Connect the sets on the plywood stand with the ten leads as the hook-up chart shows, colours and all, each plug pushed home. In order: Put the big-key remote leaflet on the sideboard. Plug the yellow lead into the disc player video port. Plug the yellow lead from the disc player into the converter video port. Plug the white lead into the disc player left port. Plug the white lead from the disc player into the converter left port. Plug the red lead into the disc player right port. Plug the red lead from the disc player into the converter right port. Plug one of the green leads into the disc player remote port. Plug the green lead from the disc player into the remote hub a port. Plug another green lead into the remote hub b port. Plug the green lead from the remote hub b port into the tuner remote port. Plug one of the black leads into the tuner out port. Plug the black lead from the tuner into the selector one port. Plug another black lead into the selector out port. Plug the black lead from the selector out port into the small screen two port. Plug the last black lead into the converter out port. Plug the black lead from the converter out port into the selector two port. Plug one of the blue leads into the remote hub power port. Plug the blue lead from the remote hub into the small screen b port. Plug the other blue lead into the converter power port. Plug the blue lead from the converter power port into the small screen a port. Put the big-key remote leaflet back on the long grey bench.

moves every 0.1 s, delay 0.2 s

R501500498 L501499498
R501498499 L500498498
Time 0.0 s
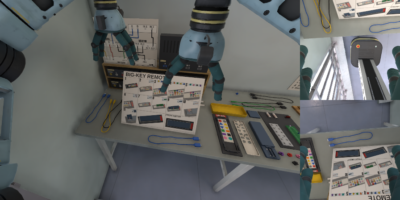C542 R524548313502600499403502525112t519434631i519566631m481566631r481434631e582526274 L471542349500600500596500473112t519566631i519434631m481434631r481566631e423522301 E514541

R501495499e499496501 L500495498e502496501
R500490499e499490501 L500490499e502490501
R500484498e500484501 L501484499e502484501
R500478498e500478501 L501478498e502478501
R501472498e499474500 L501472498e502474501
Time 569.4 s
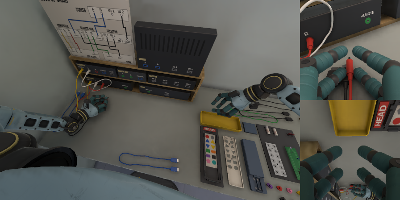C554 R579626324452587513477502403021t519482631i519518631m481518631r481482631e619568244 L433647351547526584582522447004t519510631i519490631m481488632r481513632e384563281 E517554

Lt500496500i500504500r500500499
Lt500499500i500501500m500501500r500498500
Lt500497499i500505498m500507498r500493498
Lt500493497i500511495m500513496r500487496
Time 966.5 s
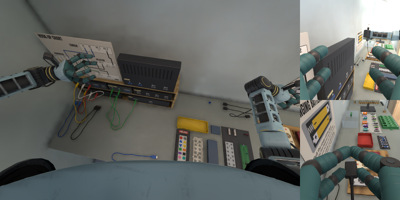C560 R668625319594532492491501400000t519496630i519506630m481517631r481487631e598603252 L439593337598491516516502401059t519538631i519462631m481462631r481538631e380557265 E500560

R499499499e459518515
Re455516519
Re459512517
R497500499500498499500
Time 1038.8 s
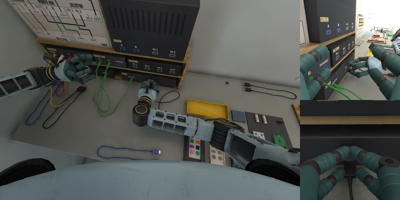C560 R503629346515533593599501484000t519494630i519505630m481515630r481485630e565606273 L440593337598491516516502401059t519538631i519462631m481462631r481538631e380557265 E500560

R501500499
R501500499
hold
hold
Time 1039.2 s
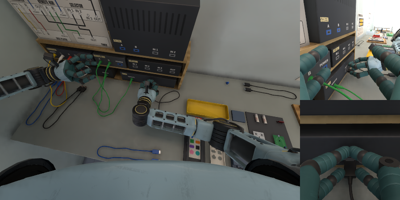C560 R502630346515533593599501484000t519494630i519505630m481515630r481485630e565606273 L440593337598491516516502401059t519538631i519462631m481462631r481538631e380557265 E500560

hold
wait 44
R501500500
R502500501
hold
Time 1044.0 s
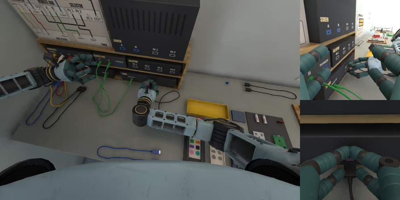C560 R502630346515533593599501484000t519494630i519505630m481515630r481485630e565606273 L440593337598491516516502401059t519538631i519462631m481462631r481538631e380557265 E500560

R502499502
hold
R501500499
R501500499
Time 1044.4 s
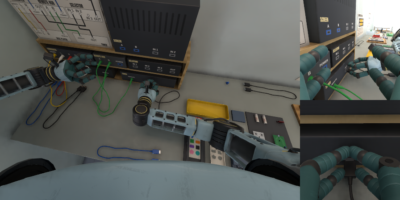C560 R503630347515533593599501484000t519494630i519505630m481515630r481485630e565606273 L440593338598491516516502401059t519538631i519462631m481462631r481538631e380557265 E500560

hold
hold
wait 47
R501498499498501500500
R501497499496501501500t500519488i500471479m500469482r500531482
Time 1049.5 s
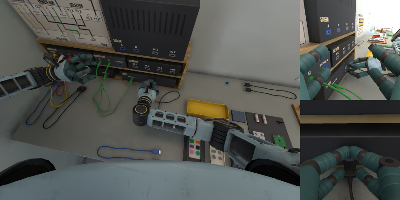C560 R502630347515533593599501484000t519494630i519505630m481515630r481485630e565606273 L440593337598491516516502401059t519538631i519462631m481462631r481538631e380557265 E500560

R500496500494502501500t500520487i500469477m500467480r500533480
R500496500493502502500e493502497
R500496501492502502500t500520488r500533480e492504495
R501497501493502502500e492504494
